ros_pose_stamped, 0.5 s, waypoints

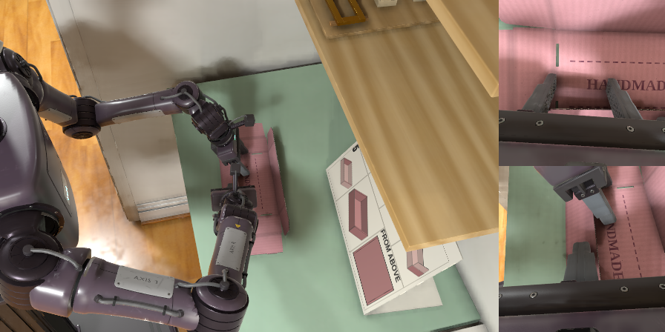R 501 58 34, 20 73 -66, 97 -26 0, 0. L 568 141 17, 42 -13 -90, -31 -95 0, 64. Base. Camera 260 -675 1215, 21 54 -81, 93 -36 1
right_pose: {position: {x: 0.5005, y: 0.0576, z: 0.0343}, orientation: {x: -0.721, y: -0.556, z: -0.329, w: 0.251}}
right_gripper: {position: 0.0000}
left_pose: {position: {x: 0.5675, y: 0.1407, z: 0.0168}, orientation: {x: 0.962, y: -0.154, z: 0.221, w: 0.034}}
left_gripper: {position: 0.0644}
base: {forward: 0.0000, left: 0.0000, turn_left: 0.000}

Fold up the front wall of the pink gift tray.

right_pose: {position: {x: 0.4914, y: 0.0598, z: 0.0408}, orientation: {x: -0.729, y: -0.551, z: -0.325, w: 0.244}}
left_pose: {position: {x: 0.5654, y: 0.1415, z: 0.0072}, orientation: {x: 0.963, y: -0.157, z: 0.215, w: 0.034}}
left_gripper: {position: 0.0650}
base: {forward: 0.0001, left: 0.0001, turn_left: 0.000}
